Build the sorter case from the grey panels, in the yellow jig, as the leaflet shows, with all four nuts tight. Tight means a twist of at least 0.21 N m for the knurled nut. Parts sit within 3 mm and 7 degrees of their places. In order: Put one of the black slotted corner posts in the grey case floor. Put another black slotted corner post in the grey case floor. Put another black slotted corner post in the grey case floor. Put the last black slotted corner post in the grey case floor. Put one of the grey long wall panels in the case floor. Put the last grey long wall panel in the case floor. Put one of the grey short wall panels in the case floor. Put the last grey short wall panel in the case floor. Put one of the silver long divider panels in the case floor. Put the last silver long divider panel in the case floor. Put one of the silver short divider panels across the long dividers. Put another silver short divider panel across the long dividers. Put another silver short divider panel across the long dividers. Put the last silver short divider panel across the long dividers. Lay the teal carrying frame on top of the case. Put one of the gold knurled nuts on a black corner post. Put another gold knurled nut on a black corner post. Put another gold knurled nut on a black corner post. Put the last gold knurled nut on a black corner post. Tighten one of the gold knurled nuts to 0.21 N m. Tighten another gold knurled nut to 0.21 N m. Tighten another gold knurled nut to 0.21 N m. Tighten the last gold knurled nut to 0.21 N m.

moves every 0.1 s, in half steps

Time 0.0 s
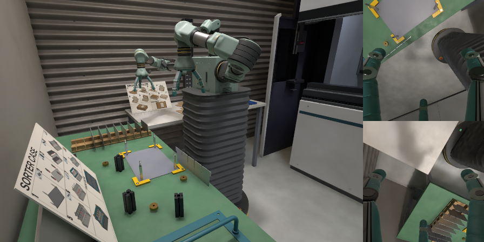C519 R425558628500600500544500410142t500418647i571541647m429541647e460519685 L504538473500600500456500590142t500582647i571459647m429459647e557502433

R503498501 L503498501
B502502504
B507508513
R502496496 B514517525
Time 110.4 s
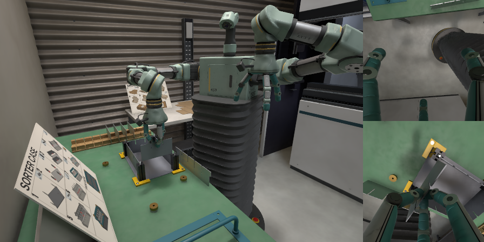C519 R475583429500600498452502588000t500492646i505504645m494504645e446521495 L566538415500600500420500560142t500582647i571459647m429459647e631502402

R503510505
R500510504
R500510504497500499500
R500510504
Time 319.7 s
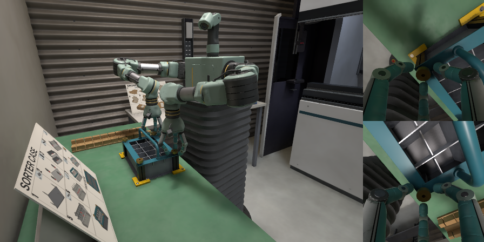C519 R463595490500600500411500547043t500471646i525514647m475515646e417513539 L491595438500600500414501449042t500529646i525485646m475486646e544525393

R501498502500360500500 L503498501500356500500
R502498503500358500500 L501498502500356500500
R502498503500358500500 L501498502500356500500
R502498503500360500500 L502498503500358500500
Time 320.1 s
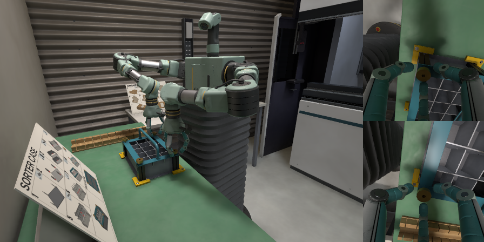C519 R463595491500600500405500470043t500471646i525514647m475515646e419506537 L491595438500600501477501403042t500529646i525485646m475486646e545532393

R501498502500360500500 L501498502500358500500
R501498502500360500500 L501498502500356500500
R501498502500360500500 L501498502500356500500
R501498502500366500500 L502498503500364500500
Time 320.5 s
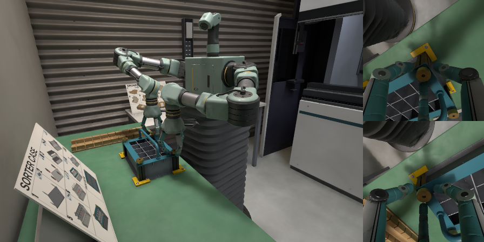C519 R462595491500600500454500411043t500471646i525514647m475515646e421501535 L491595437499600501554501416042t500529646i525485646m475486646e546539394

R501496502500402500500 L502498503500402500500
L501498502500444500500
hold
L501498502
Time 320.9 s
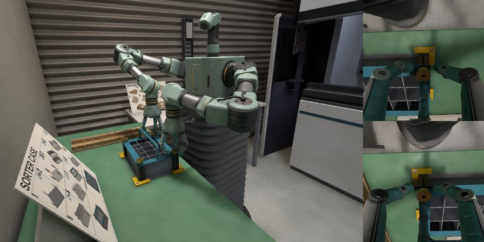C519 R462595491500600500495500400043t500471646i525514647m475515646e422497534 L491595437499600501585501447042t500529646i525485646m475486646e546543394

hold
hold
R503500501500500500500t500508500i493496500m506496500 Lt500493500i493504500m506503500
Rt500502500i498499500m502499500 Lt500490500i490505500m509505500
Rt500507498i490494497m509495497 Lt500492500i494504500m506503500
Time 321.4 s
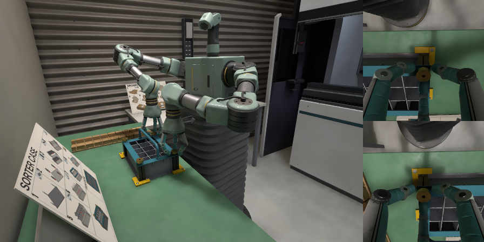C519 R462595491500600501495501400035t500475647i522513647m478513646e422498533 L491595438499600501585501447032t500524646i521488647m479488646e546543394

Rt500505500i495497500m504498500 Lt500497499i494504498m506503498
Rt500504501 Lt500491497i487508494m513507494
Rt500502501i502501501m498501502 Lt500490495i485509492m515509492
Rt500501500i497499499m501499500
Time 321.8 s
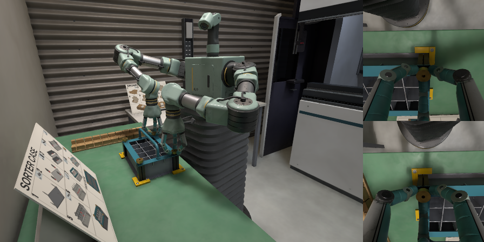C519 R462595491500600500495501400027t500479647i518511647m481511646e422498533 L491595438499600501585501447022t500519645i516491646m483490645e546543394

Rt500508496i489494494m510494495 Lt500491496i486508492m514508493
Rt500515493i480488489m519489490
Rt500511495i484491492m515492493 Lt500490496i485509492m514509492
Lt500489495i484509491m515510491
Ri486491493m513492494 Lt500488494i482511489m517511490
Lt500487494i481511489m519512489
hold
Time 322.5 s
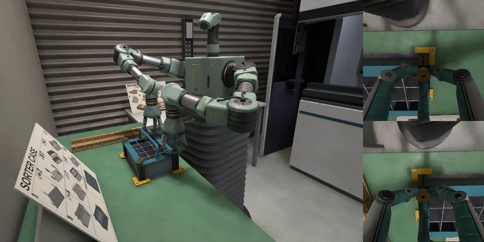C519 R462595491500600500495500400022t500482645i516510646m483510646e422498533 L491596438499600501585501447021t500518645i516491645m484490645e546543394

R502498503500524500500 L503496501500524500500e498482497
R502498503500566500500 L503496501500568500500
R502498503500606500500 L503496501500610500500
R502498503500630500500 L501496502500634500500
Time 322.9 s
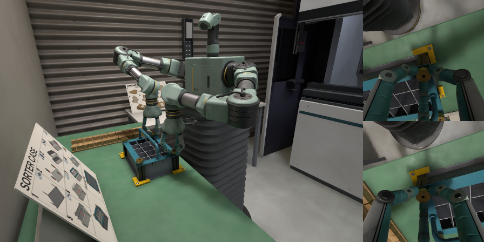C519 R462595491500600500460500409022t500482645i516509646m484510646e421500534 L491596438500600501559501419021t500518645i515490645m483491645e546540394

R504498502500640500500t500512495i483490491m514490492 L501496502500644500500
R503498501500642500500t500513494i481489489m516488490 L503496501498646501500i483513489m519510489
R504498502500644500500t500515493i479488488m518487489 L503496501498646501500
R504498502500644500500m518487488 L503496501500646500500
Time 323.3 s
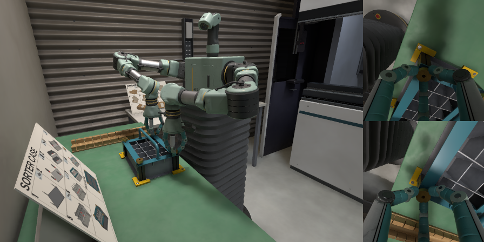C519 R463595490500600500406500465021t500482645i515509646m484510646e419506536 L491596438500600500482500402021t500518645i515490645m484491645e545533393

R504498502500644500500 L500496500500646500500
R503498501500644500500 L500496500500646500500
R503498501500644500500e489538513 L500496500500646500500
R503498501500644500500 L501496502500648500500
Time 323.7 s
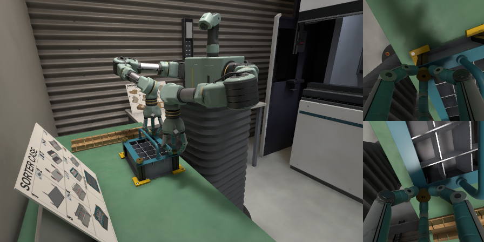C519 R463595490500600500410500543021t500482646i515509646m484510645e417513539 L491596438501600500416501446021t500518645i515490645m484491645e544526393

R503498501500644500500 L501496502500648500500
R502498499500644500500 L501496502501648502500
R500498500500644500500 L501496502501646502500
R502498499500642500500 L501496502500646500500
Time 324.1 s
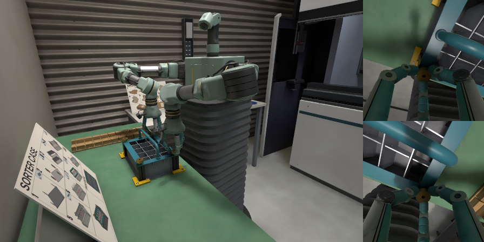C519 R462595489500600500469500595021t500482646i515509646m484510645e416519540 L491596437500600500403500526021t500519645i515491645m484491645e543519393

R502498499498642501500 L501496502500646500500
R501498502498642501500 L500496504500646500500
R501498502498644501500 L502496503500646500500
R501496502500644500500 L502496503500648500500
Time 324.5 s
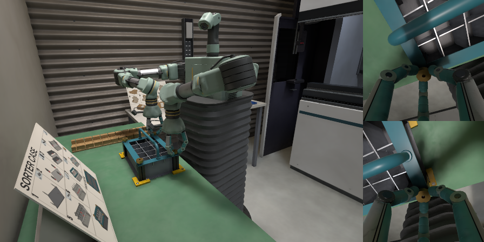C519 R462595489500600500546500589021t500482646i515509646m484510645e416527542 L491596437500600499453501588021t500519645i515491645m484490645e541514394

R501496502500644500500i480487487m517486489 L502496503500648500500
R501498502500644500500 L502494503500648500500
R501498502500644500500 L502494503500646500500t500486493i483513489m518511489
R500498500500644500500 L502494503500646500500
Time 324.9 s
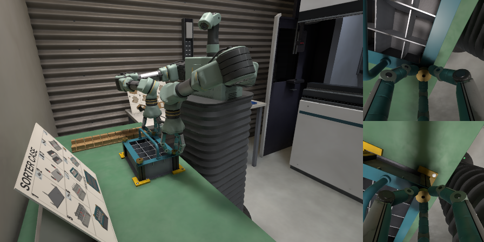C519 R461595490500600500596500528021t500482646i515509646m484510645e416535543 L491596437500600499533501594021t500519645i515491645m484490645e540508396

R500498500500642500500 L502494503500646500500
R501498502501642502500 L502496503500646500500e486462515
R501498502501644502500 L502496503500646500500
R501498502501644502500 L502496503500646500500
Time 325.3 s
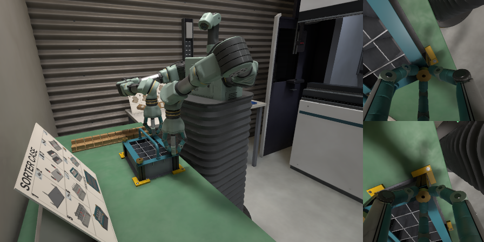C519 R462595490500600501587501451021t500482646i515509646m484510645e418543543 L491596437499600500591501541021t500519645i515491645m484491645e538502398

R499498503498620501500 L504496502500622500500
R500498504498576501500 L504496502500578500500
L504496502500538500500
R500496504500512500500
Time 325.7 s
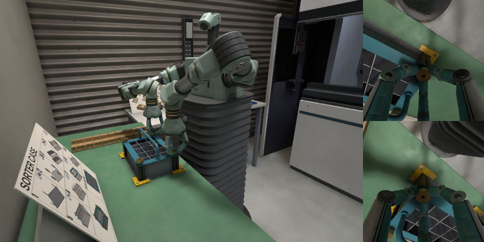C519 R462595491500600500558500419021t500482646i515509646m484510645e419549544 L491596437499600501600501497021t500519645i515491645m484490645e537499399

hold
hold
R499498503500498500500t500511495i485490491m513489493 L502496503499496498500t500490495i488511492m514509492
R501496502500488500500t500504499i495496498m504496498 L501494502499488498500t500496499i496504498m505503498
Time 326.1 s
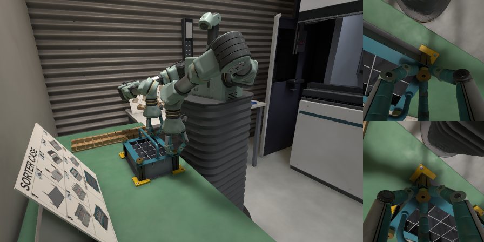C519 R462595491500600500558500418021t500482646i515509646m484510646e419549544 L491596437499600500600501497021t500519645i516491646m484490645e537499399

R501494502500472500500t500499500i501500500m499500500 L501492502500470500500t500501500i501500500m499500500
R501494502500436500500t500498500i502501500m498501500 L501492502500434500500t500502500i502499500m498499500
R498494501500400500500t500497500i503501500m498502500 L503492501498398501500t500503500i502498500m497499500
R500496500500374500500t500496500i503501500m497502500 L503494501500372500500t500504500i503497500m497499500
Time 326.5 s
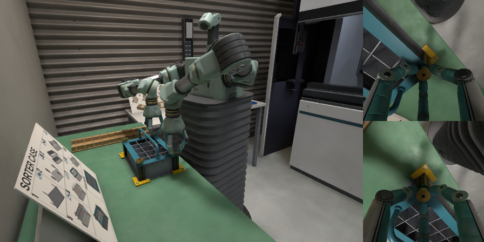C519 R461595490500600500584500445027t500478646i518511646m481511646e418546543 L491595437500600500594500534027t500522646i518490646m481489646e537500399

R500496500500364500500t500492500i507504500m494504500 L503496501500362500500t500508500i507496500m494497500
R501498502500362500500 L501498502500358500500t500506500
R504498502500360500500i505503500m496502500 L501498502500358500500t500504501i505497501m495498501
R504498502500360500500 L501498502500356500500
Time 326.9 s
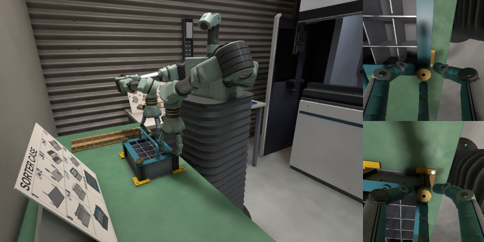C519 R461595490500600500598500520041t500471646i524515646m476514646e417537543 L491595437500600500541500591041t500529646i524486646m476486646e539505397

R504498502500360500500m498500500 L503498501500356500500
R503496501500360500500i501500500 L503498501500356500500m499499500
R503498501500360500500 L503498501500356500500
R501498502499360498500 L501498502500356500500
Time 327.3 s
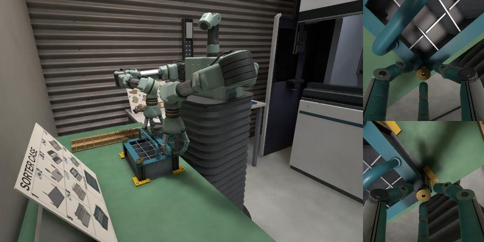C519 R462595489499600500555500583043t500471646i525515647m474514646e416529542 L491595437500600500463500593043t500529647i525485647m474485647e541511395

R501498502499360498500 L502498503500356500500
R501496502500360500500 L501498502500356500500
R501496502500360500500 L501498502500356500500
R501496502500360500500 L501496502500356500500
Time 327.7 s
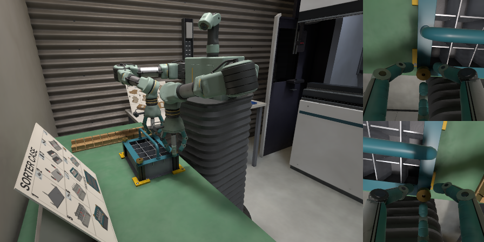C519 R463595489500600500480500598043t500471646i526515647m474514646e416522541 L491595437500600500407500537043t500529647i525485647m474485647e543517394

R501498502500360500500 L501498502500358500500
R501498502499360498500 L502498503500358500500e505534497
R501498502499360498500 L501498502499356498500
R501496502500360500500 L502498503499356498500
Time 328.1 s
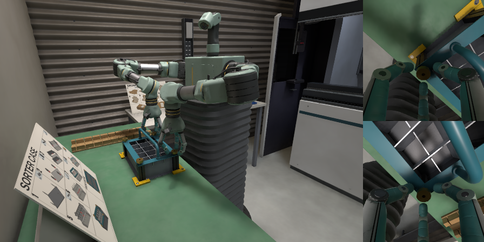C519 R463595490501600500416501555043t500471646i526515647m474514646e417515539 L491595438500600500409501459043t500529647i525485647m474485647e544522393

R501498502500360500500 L502498503500356500500
R501498502500360500500 L502498503500356500500
R502498503500360500500 L503498501500356500500
R501498502500360500500 L503498501500356500500
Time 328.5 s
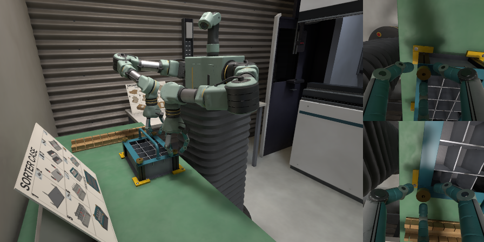C519 R463595490500600500402500479043t500471646i526515647m474514646e418508537 L491595438500600501467501406043t500529647i525485647m474485647e545529393

R502498503500360500500 L501498502500356500500
R501498502500360500500 L501498502500356500500
R499498503500360500500 L501498502500358500500
R499500503500360500500 L501500502499358498500
